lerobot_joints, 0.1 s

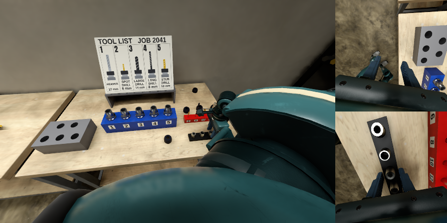R joints 89 116 -119 132 -110 68 -35, 196 -436 841, 0 0 -100, 83 -56 0, 38. L joints 96 50 -83 92 -86 101 -97, 493 266 1052, 0 0 -100, 64 -77 0, 50. Torso joints 398. Base. Head -40 46. Camera 91 -52 1328, 53 -45 -72, -64 -76 0
{"right_j1.pos": 88.9, "right_j2.pos": 115.7, "right_j3.pos": -118.5, "right_j4.pos": 132.4, "right_j5.pos": -110.5, "right_j6.pos": 68.3, "right_j7.pos": -35.3, "right_grip.pos": 34, "left_j1.pos": 96.2, "left_j2.pos": 49.6, "left_j3.pos": -83.2, "left_j4.pos": 92.0, "left_j5.pos": -85.6, "left_j6.pos": 101.4, "left_j7.pos": -96.9, "left_grip.pos": 45, "t1.pos": 398.3, "forward.pos": 0.0, "left.pos": 0.0, "turn_left.pos": 0.0, "pan.pos": -40.1, "tilt.pos": 45.7}

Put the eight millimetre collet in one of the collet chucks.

{"right_j1.pos": 88.7, "right_j2.pos": 115.4, "right_j3.pos": -118.9, "right_j4.pos": 132.8, "right_j5.pos": -110.9, "right_j6.pos": 68.1, "right_j7.pos": -34.6, "right_grip.pos": 2, "left_j1.pos": 96.2, "left_j2.pos": 49.6, "left_j3.pos": -83.2, "left_j4.pos": 92.0, "left_j5.pos": -85.6, "left_j6.pos": 101.4, "left_j7.pos": -96.9, "left_grip.pos": 45, "t1.pos": 398.3, "forward.pos": 0.0, "left.pos": 0.0, "turn_left.pos": 0.0, "pan.pos": -40.1, "tilt.pos": 45.7}
